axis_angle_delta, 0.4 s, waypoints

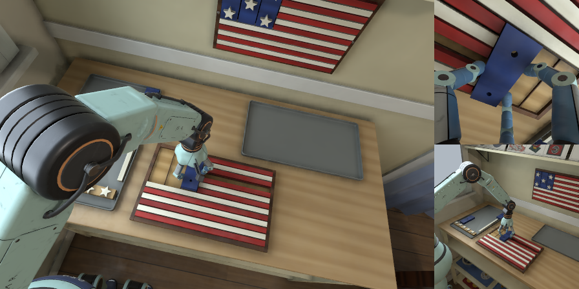R 465 -257 883, -8 0 -100, 8 100 0, 60, tips 0 -44 147, 30 18 146, -30 18 146. Base. Camera 160 -308 1647, 47 -3 -88, 14 -99 10

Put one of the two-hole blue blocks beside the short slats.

position: 0.0 0.2 -0.2; rotation: -0.91 -0.41 -0.06 0.2; gripper: 4.6; thumb: 0.0 1.1 -0.2; index: -0.1 -0.8 -0.1; middle: 0.1 -0.8 -0.1
base: 0.0 0.0 0.0
